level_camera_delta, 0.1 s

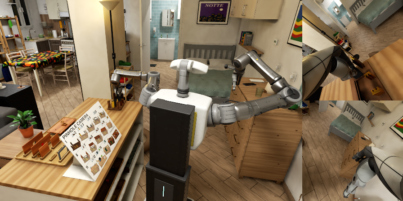R 606 482 1287, 0 100 0, 44 0 90, 104, tips 9 -10 133, 25 112 135, 7 113 135, -11 113 131. L -297 714 1652, -10 99 9, -10 8 -99, 0, tips 17 -43 134, 18 -56 135, 7 -49 68, -11 -47 60. Base. Camera 808, 0 42 91, 100 0 0

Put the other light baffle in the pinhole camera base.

R500500500 L494502501499500492500t502469485i507531482m500500501r500500500 B500500500
